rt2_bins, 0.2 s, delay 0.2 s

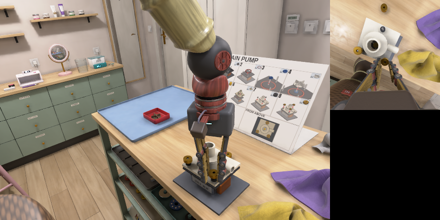R 525 -120 101, 1 -1 -100, 45 -89 1, 22. Camera 209 -385 466, 54 73 -42, 77 -63 -11

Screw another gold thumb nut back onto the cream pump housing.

0 129 125 128 127 128 207 183
